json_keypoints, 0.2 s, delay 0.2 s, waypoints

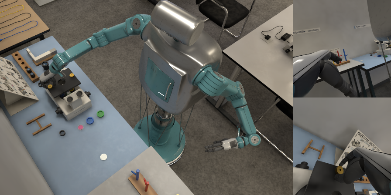R 551 -474 179, 1 -1 -100, 90 -44 1, 17, tips 13 25 125, 18 67 126, 6 45 69. L 45 399 150, 46 -58 -67, -83 -1 -55, 96, tips 15 12 123, 21 -106 124, 4 -106 125. Base. Camera 735 543 1471, -39 -39 -84, -77 64 6
{"right": {"points": [550.3, -473.1, 299.1, 535.0, -466.0, 178.8, 567.8, -482.1, 179.3], "thumb": [12.8, 24.6, 124.9], "index": [17.7, 67.4, 126.0], "middle": [6.4, 44.7, 69.1]}, "left": {"points": [-9.7, 468.9, 231.1, -3.1, 398.7, 118.0, 93.5, 400.1, 182.3], "thumb": [15.2, 12.0, 123.1], "index": [21.2, -105.7, 124.2], "middle": [4.1, -106.2, 125.3]}, "base": [0.0, 0.0, 0.000]}

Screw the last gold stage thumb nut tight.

{"right": {"points": [550.1, -472.8, 299.6, 541.5, -469.0, 179.5, 561.1, -478.6, 179.8], "thumb": [1.0, 35.8, 124.2], "index": [28.7, 56.8, 125.2], "middle": [6.4, 44.7, 68.3]}, "left": {"points": [-9.8, 468.8, 231.9, -3.5, 399.2, 118.4, 93.3, 400.4, 182.3]}, "base": [0.0, -0.6, 0.000]}
